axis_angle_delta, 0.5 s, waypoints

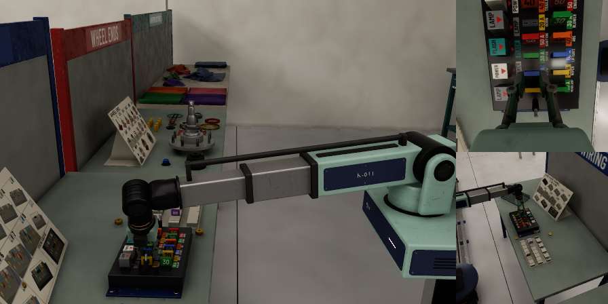R 775 34 923, 0 -43 -91, -100 1 0, 28. Base. Camera 556 1092 1578, 0 -95 -32, -100 -1 2

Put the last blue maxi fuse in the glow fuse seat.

position: 0.0 0.0 -0.6; rotation: 0.87 0.49 -0.10 0.3; gripper: 1.6
base: 0.0 0.0 0.0
